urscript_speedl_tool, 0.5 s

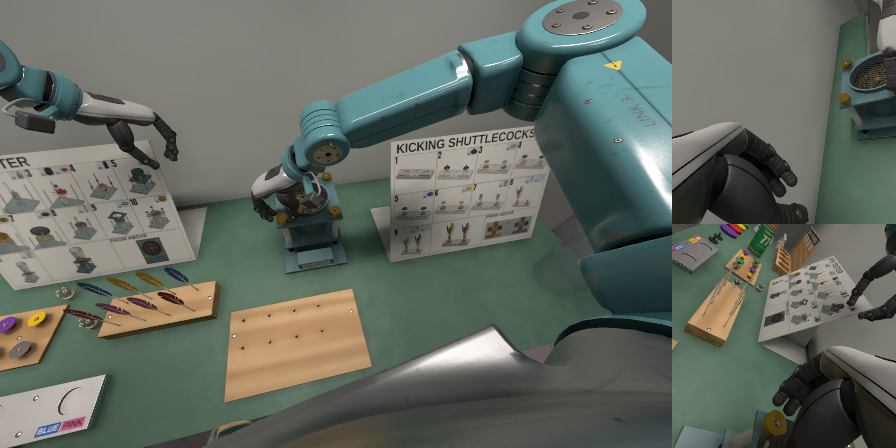R -120 377 307, 1 100 0, -98 1 21, 31, tips 15 24 124, 22 69 125, 4 70 125. L -358 285 386, 0 100 0, -57 0 -82, 19, tips 15 -30 125, 21 -64 126, 4 -64 125. Base. Head -19 53. Camera 538, 0 80 60, 100 0 0

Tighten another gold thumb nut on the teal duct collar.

speedl(in_tool([-0.003, -0.003, -0.001, 0.00, -0.01, -1.33]), a=5) # right
rq_move(174) # right
set_thumb([0.000, 0.000, 0.000]) # right
set_index([0.000, 0.000, 0.000]) # right
set_middle([0.000, 0.000, 0.000]) # right
speedl(in_tool([0.000, 0.000, 0.000, 0.00, 0.00, 0.00]), a=5) # left
rq_move(203) # left
set_thumb([0.000, 0.000, 0.000]) # left
set_index([0.000, 0.000, 0.000]) # left
set_middle([0.000, 0.000, 0.000]) # left
set_base([0.000, 0.000, 0.000])
set_head([0.00, 0.00])
